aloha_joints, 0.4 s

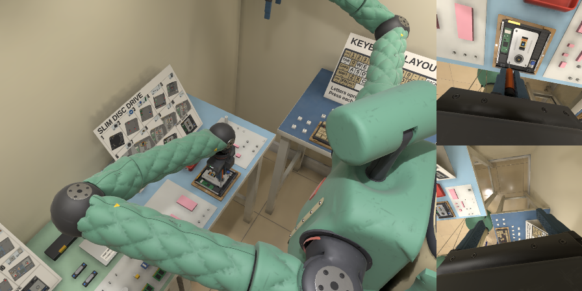R joints -27 88 54 104 95 -117 14, 543 -718 1226, 0 0 -100, 0 -100 0, 110. L joints 98 12 -110 123 -93 71 -78, 483 -136 899, 0 0 -100, -14 -99 0, 15. Torso joints 663. Camera 174 535 1978, 27 -57 -78, -90 -44 0
[1.718, 0.216, -1.913, 2.153, -1.627, 1.231, -1.355, 0.14, -0.466, 1.536, 0.944, 1.820, 1.658, -2.036, 0.246, 1.00, 0.663]

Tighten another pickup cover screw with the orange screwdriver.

[1.727, 0.211, -1.929, 2.153, -1.627, 1.213, -2.129, 0.08, -0.467, 1.532, 0.943, 1.823, 1.655, -2.034, 0.246, 1.00, 0.665]
